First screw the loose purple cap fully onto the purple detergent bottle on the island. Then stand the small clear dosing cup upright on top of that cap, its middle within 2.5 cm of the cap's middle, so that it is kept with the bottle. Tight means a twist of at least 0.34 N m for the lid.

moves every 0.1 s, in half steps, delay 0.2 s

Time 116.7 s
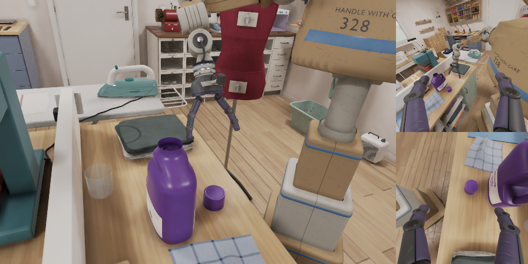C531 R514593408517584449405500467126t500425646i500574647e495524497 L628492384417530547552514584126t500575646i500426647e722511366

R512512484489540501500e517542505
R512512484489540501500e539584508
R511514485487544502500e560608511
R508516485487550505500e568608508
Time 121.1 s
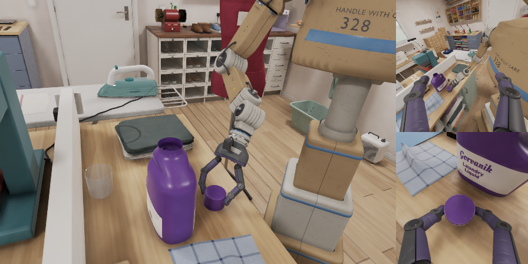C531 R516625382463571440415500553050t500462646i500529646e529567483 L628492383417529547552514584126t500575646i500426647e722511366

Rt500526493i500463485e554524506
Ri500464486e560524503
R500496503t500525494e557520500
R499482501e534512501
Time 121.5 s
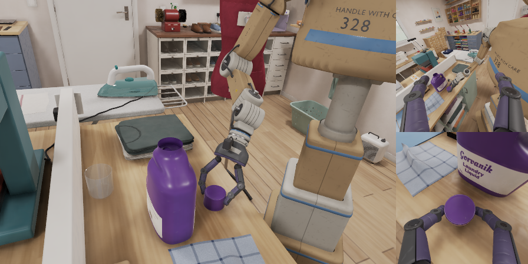C531 R516625382463571440415500553050t500462646i500529646e539571484 L628492384417529547552514584126t500575646i500426647e722511366

R497464503
R494436503
R493410505
R490388505e480492498
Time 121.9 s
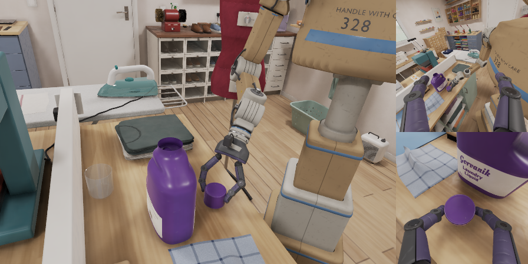C531 R515620383463571440415500553050t500462646i500529646e542572485 L628492383417529547552514584126t500575646i500426647e722511366

R486378506e487494488
R482372505500500500500e504500471
R482368505
R480364507
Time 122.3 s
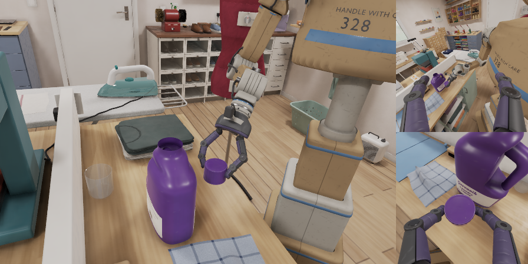C531 R513597383463571440415500553050t500462646i500529646e541572484 L628492384417529547552514584126t500575646i500426647e722511366

R476366508500498500500
R459378512500486500500i500465487e574486372
R441398517500472500500e574462348
R433436523503456500500e543436349
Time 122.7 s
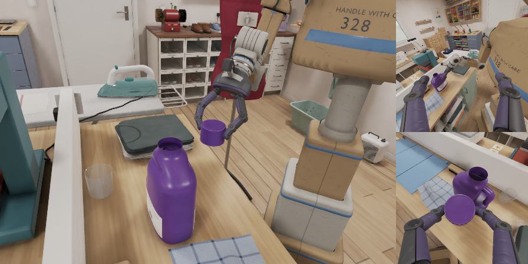C531 R508570385464570439414500551050t500462646i500529646e552572465 L628492383417529547552514584126t500575646i500426647e722511366

R429472522503448500500
R430490523500448500500
R444494517500460500500
R461494513501472501500
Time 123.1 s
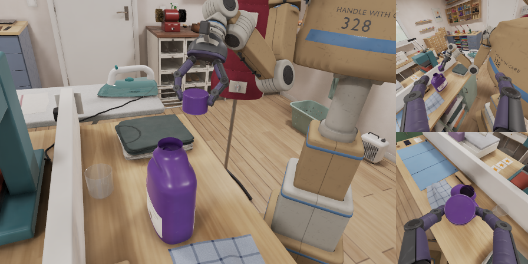C531 R495559388486571431402501521050t500462646i500529646e554557438 L628492383417529547552514584126t500575646i500426647e722511366

R482496508501486501500
hold
hold
Rt500524494i500466487
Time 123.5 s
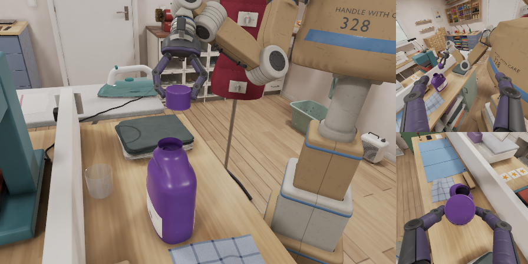C531 R488559390498571429400500503050t500462646i500529646e548552435 L628492384417530547552514584126t500575646i500426647e722511366

R498498493
R496498469500498500500
R495498444500496500500i500465487
R494502424500494500500
